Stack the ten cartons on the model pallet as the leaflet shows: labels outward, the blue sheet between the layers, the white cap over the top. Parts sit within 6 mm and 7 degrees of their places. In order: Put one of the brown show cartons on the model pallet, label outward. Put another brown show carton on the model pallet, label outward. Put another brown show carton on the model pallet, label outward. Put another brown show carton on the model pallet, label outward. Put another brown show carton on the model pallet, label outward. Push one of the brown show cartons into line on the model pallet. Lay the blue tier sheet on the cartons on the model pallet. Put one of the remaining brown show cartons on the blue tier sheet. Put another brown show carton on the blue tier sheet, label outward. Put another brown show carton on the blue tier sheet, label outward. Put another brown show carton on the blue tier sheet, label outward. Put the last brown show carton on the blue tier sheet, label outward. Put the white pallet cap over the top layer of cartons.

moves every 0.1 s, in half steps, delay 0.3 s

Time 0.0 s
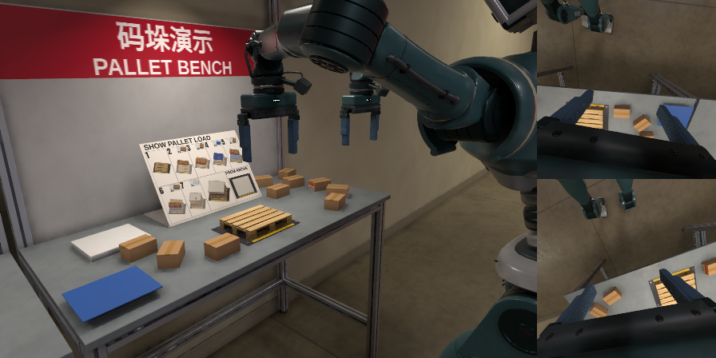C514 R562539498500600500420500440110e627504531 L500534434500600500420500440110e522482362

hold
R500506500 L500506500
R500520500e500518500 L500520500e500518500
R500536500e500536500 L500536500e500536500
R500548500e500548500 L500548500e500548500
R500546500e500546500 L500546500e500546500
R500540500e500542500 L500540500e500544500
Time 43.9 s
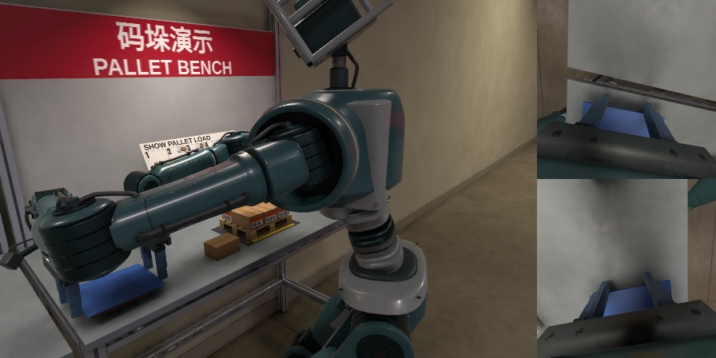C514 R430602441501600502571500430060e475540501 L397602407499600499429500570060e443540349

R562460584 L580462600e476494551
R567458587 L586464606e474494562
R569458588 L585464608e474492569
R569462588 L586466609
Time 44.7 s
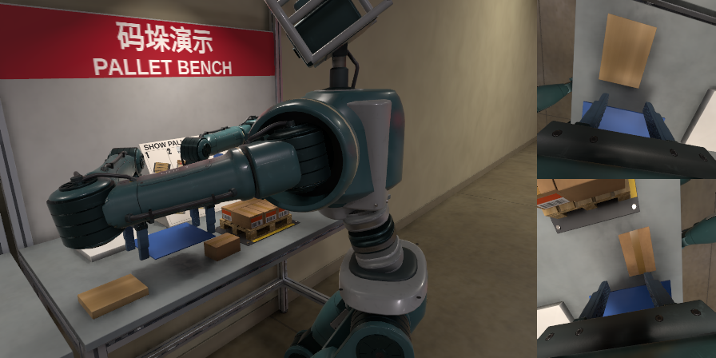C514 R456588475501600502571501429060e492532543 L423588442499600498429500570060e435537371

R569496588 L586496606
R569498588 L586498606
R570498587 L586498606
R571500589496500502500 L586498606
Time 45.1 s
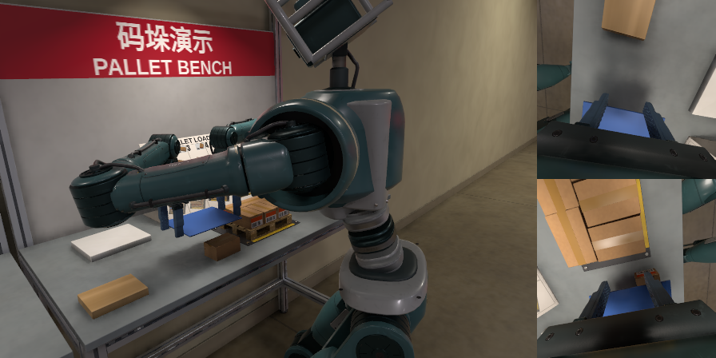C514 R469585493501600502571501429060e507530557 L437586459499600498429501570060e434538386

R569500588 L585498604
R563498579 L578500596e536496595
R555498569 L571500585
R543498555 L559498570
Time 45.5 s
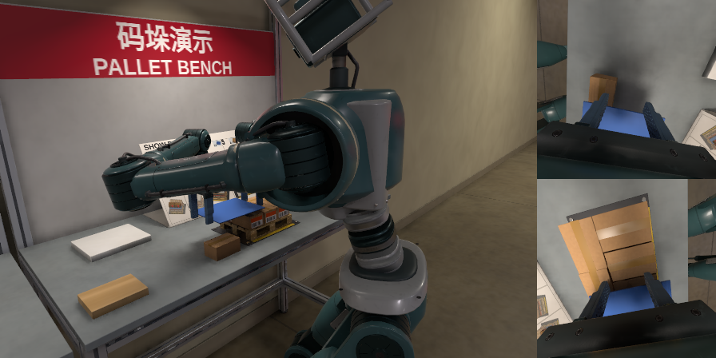C514 R485586512501600502571501429060e533530568 L452585479499600498429501570060e437539407

R533498541 L550498559
R520502525 L536502543
R510506514 L526506529
R503504502 L518504519
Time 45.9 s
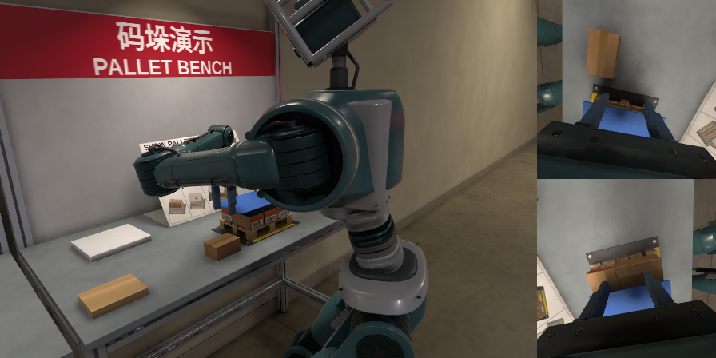C514 R498586530501600501571501429060e562527570 L466586496499600498429501570060e445538427

hold
R496500492
hold
L509500508
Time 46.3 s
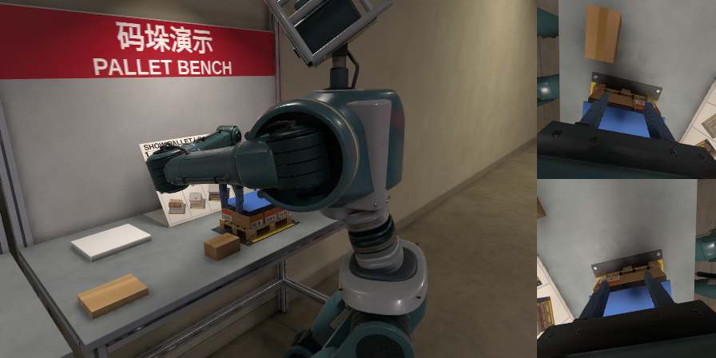C514 R501586533501600502571501429060e566527569 L468587500499600498429501570060e447538429

R494504491 L509506508
R494512491 L509512508
R493514493 L509512508
R493510493 L511510509
R494506491 L511506509
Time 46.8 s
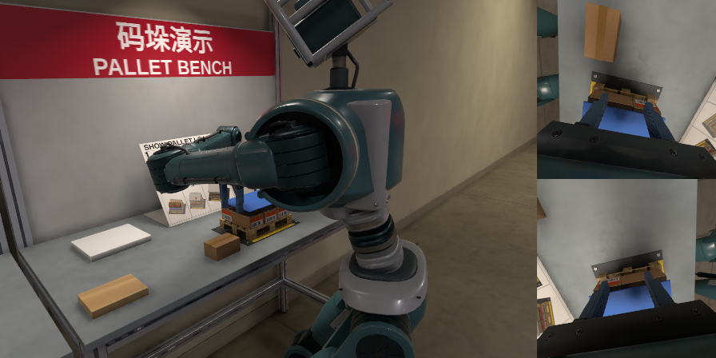C514 R501587534501600502571501429060e566527569 L468587500499600498429500570060e447538429

R496502492 L509502508
R499504497 L505502503
R505502503 L499502497
R510500507 L494500494
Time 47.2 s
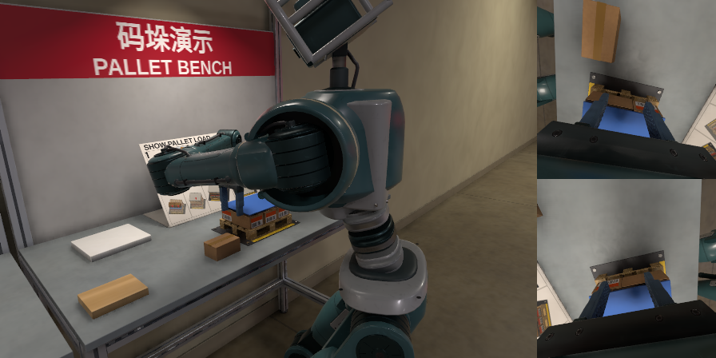C514 R501589534501600502571501429060e566527569 L468589500499600498429500570060e447539429

R512498510 L489498491
L491498492
R503498502
hold
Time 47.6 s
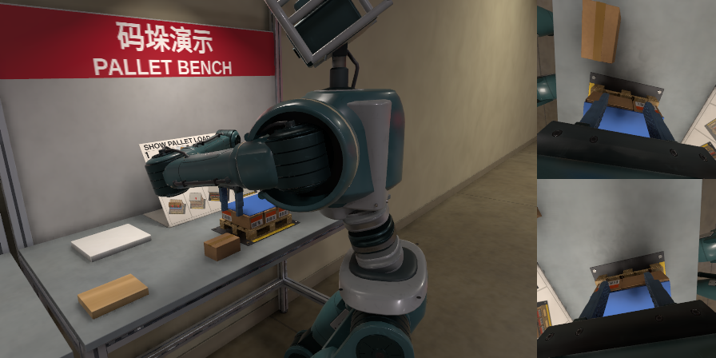C514 R502589534500600500571500429060e568527569 L468589500500600500429500571060e447540428

hold
R505500511500502500521 L499484497500506500500
R512500525 L500470493500512500500
R529500547500504500500 L498474484500524500500
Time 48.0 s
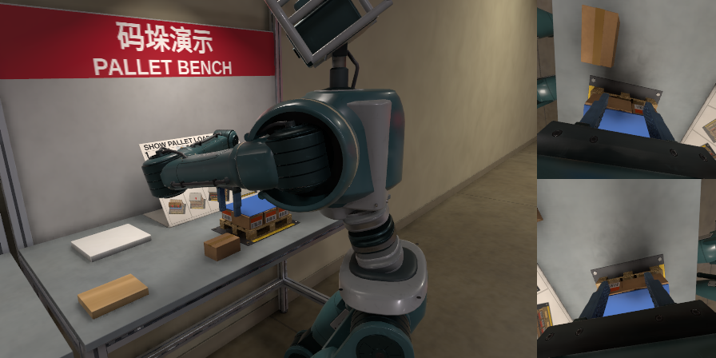C514 R503589535500600500571500429060e570527568 L467589499500600500429500571060e446540427

R542502568500508500500 L498488477500538500540
R555502591500512500500 L496496469500550500540
R562502605500512500500e583490461 L495498463500558500540
R567502613500512500500e572496459 L495500461500560500536
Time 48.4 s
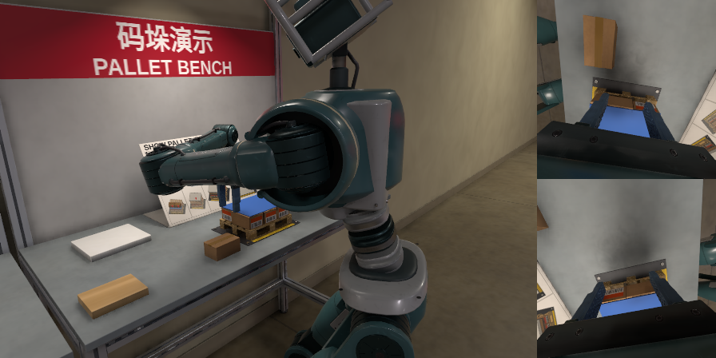C514 R507589542500600500569500428081e580525565 L467585496500600500439500579060e444538424

R566504615500514500500 L496500462499562502500
R567508616501514498500 L497502460497564501500
R567508616501512498500 L497502460498564499500
R567508616501512498500 L495508461500562500500
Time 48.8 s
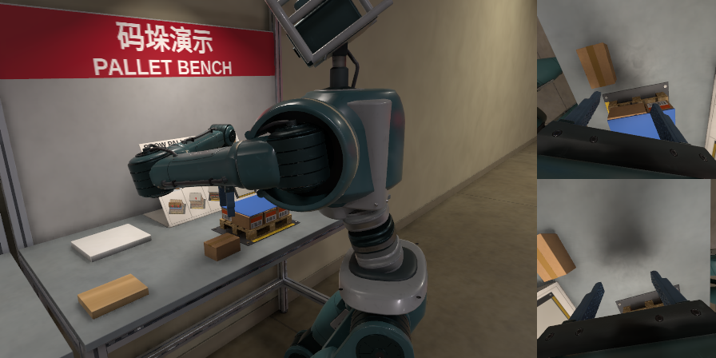C514 R520589564499600500562500422081e595523557 L466584489500600501476499597095e440537417

R566506615502514501500e509504494 L495514461500562500500e485494461
R566506615502514501500e499508502 L496522462500562500500e488500463
R564506614501514498500e490508508 L497524465498560499500
R556504604501512498500 L498526467498554499500
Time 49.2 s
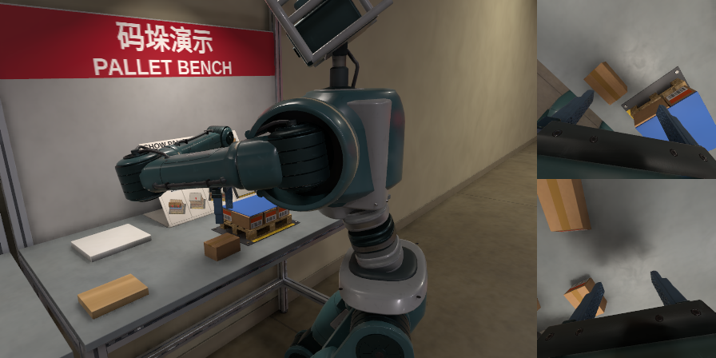C514 R534591588500600499555499416081e599522554 L465585481500600500521500598109e437537410

R544504586501510498500 L496524473500546500500
R530504560503506499500 L496518481500532500500
R517502535 L499512487500518500500
R508500517 L499504494500508500500
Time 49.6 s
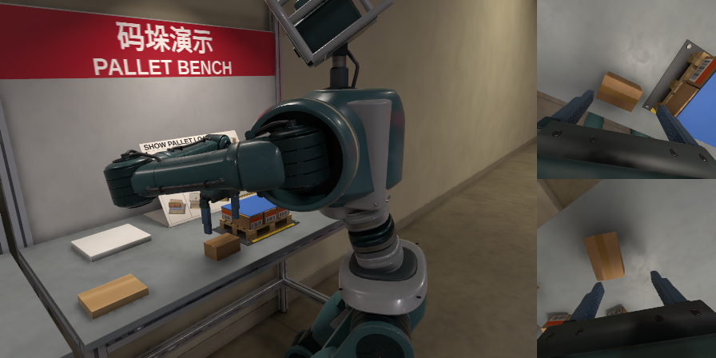C514 R546592610500600499547499412081e595523557 L464590474500600500558500581109e436538403

hold
hold
hold
hold
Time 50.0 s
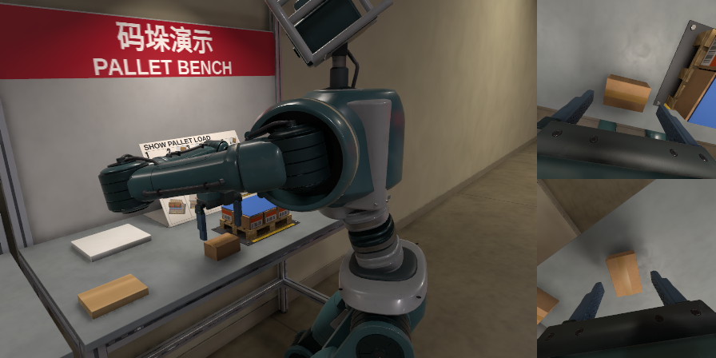C514 R550592617500600500545500411081e594523558 L464592471500600500568500573109e435539402

R497520501500502500490
R496540499500502500486
R497548501
R498542499500500500494
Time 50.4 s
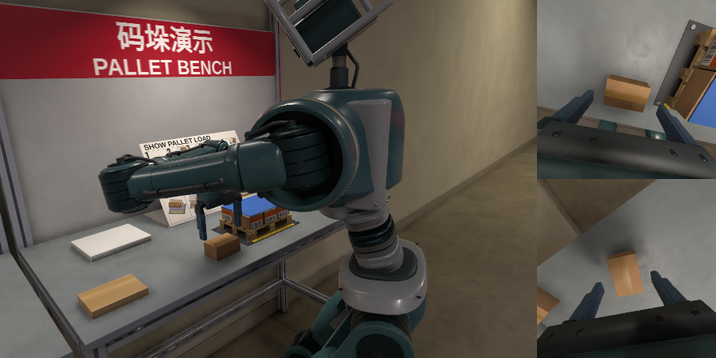C514 R550593617500600500545500411081e594523558 L464592471500600500568500573109e435539402

R500530500
R500520500
hold
hold
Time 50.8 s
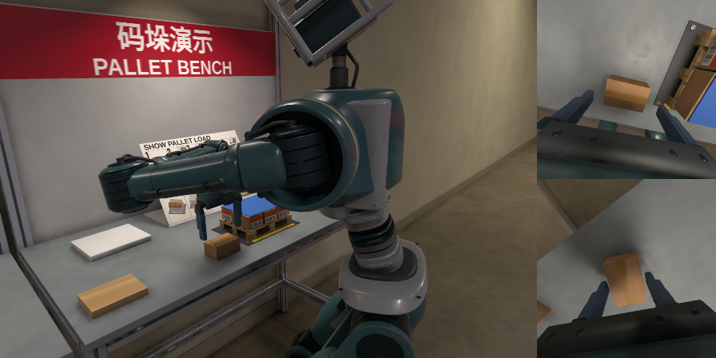C514 R549601617500600500544500410062e592523559 L464592471500600500568500573109e435539402

hold
R500500500500500500488
hold
R500502500
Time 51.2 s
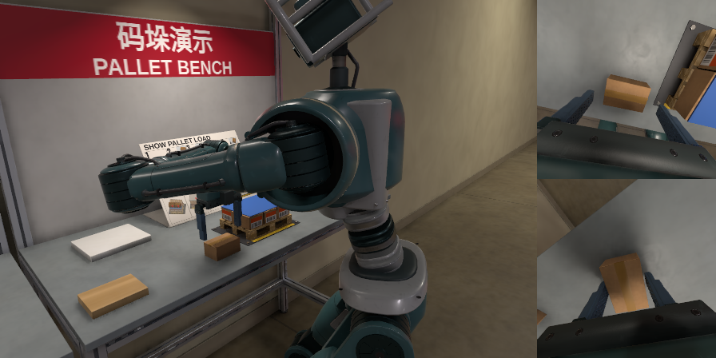C514 R549603617500600500544500410062e591524560 L464592471500600500568500573109e435539402

hold
hold
R500502500500500500494
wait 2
R492494490500502500500
R484484477500508500500
R467466455500516500500
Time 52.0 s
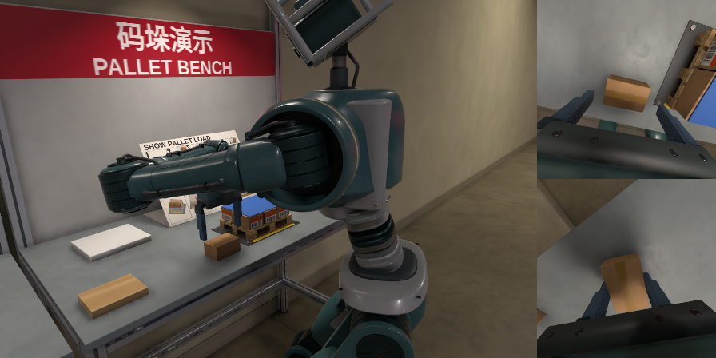C514 R549603617500600500544500410054e591524560 L464592471500600500568500573109e435539402

R452452435499524502500
R434442411499534502500e522498485
R422440394498540499500e513504492
R413436385498544499500
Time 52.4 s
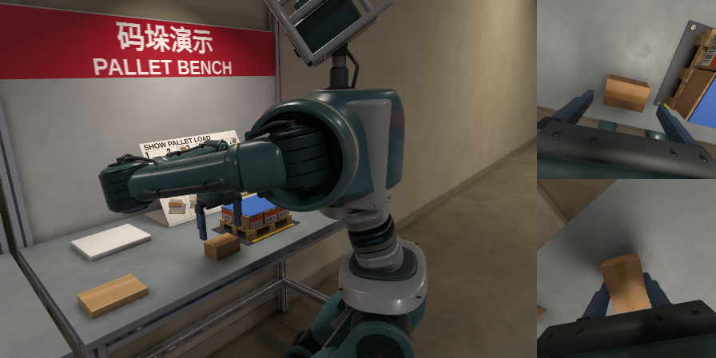C514 R544599610500600500537500407054e594522557 L464592471500600500568500573109e435539402

R410438381499546502500
R408446378499546502500
R408458375497546501500
R409474376498546499500
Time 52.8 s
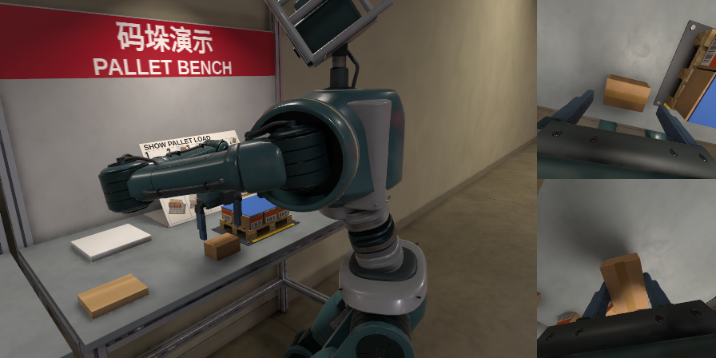C514 R528586589500600501509501400054e595522557 L464592471500600500568500573109e435539402

R409488376498546499500
R410496374497546501500
R410500374497548501500
R411500377499546502500e367514532
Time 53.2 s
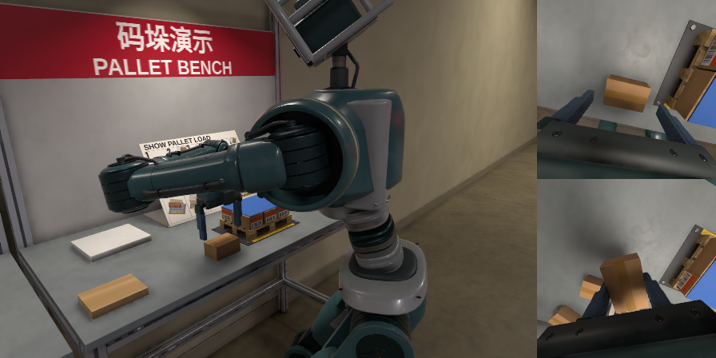C514 R510578563500600501476501403054e582524564 L464592471500600500568500573109e435539402

R415500382499544502500e360508520
R427500400499538502500
R443500419498530499500
R460500445497522501500
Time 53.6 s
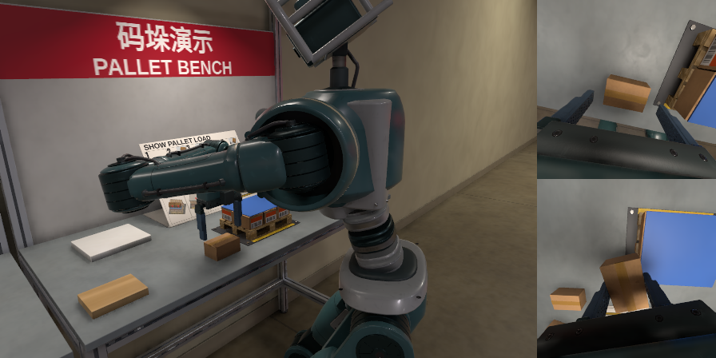C514 R491578538500600501446501416054e556526571 L464592471500600500568500573109e435538402

R474500466499514502500
R488500485
R496500495500502500500
hold
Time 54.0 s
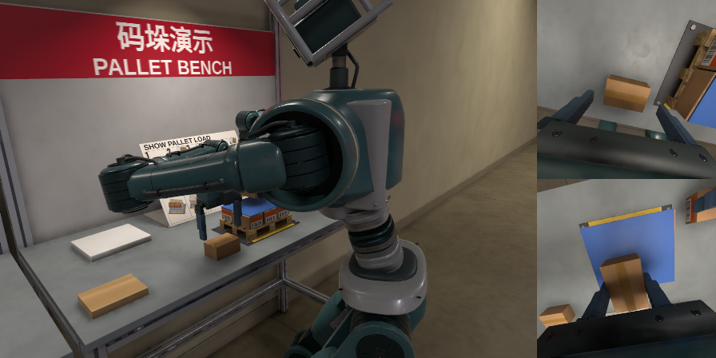C514 R481578524500600500431500427054e540528570 L464592471500600500568500573109e435539402

hold
R500512500 L501520498500500500490
R500524500 L501540498500500500486
R500528500 L500548500
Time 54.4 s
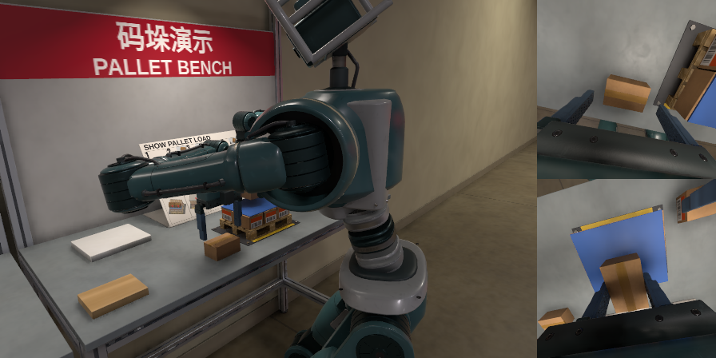C514 R480578522500600500429500429054e538528569 L464592471500600500568500573109e435539402

R500520500 L499542502500500500490
R500512500 L500532500
R500506500 L500520500
R500502500 L500510500
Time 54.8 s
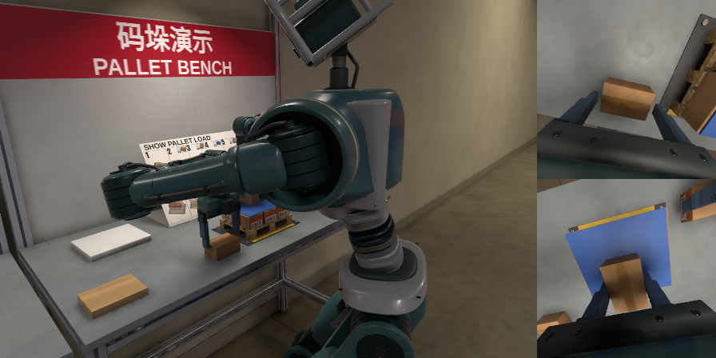C514 R480583522500600500429500429054e538530569 L464601471500600500568500573090e436543402

hold
L500500500
R500500500500500500514 L500498500500500500488
R500500500500500500509
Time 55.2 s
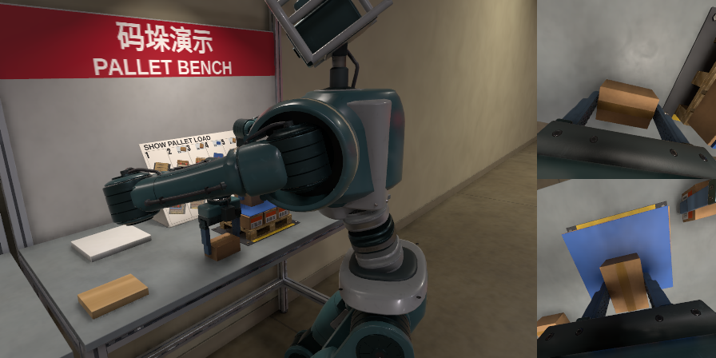C514 R480584522500600500429500429054e538530569 L464604471500600500568500573090e437544402

hold
hold
L500500500
L500500500500500500494
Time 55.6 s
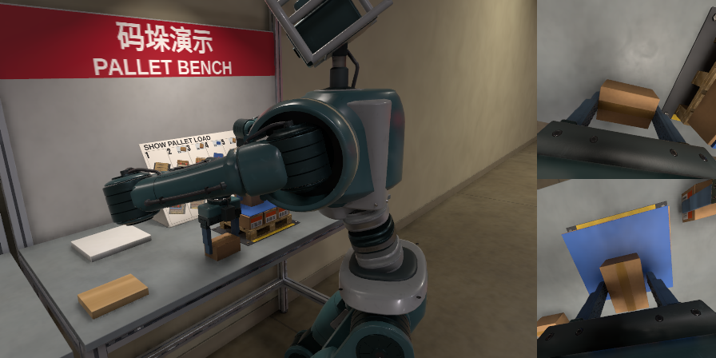C514 R480584522500600500429500429063e538530569 L464603471500600500568500573082e437544402

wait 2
R500484500 L500482500
R500466500 L500462500
R500450500 L499428502
R500448500 L498404499
R500466500 L498388499
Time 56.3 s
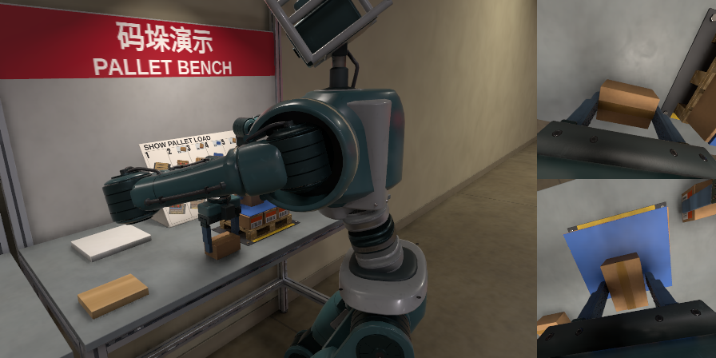C514 R480581522500600500429500429063e538529569 L464600471500600500568500573082e436543402

R500486500 L500392500
L502408501e498446511
L502430501
L500458500
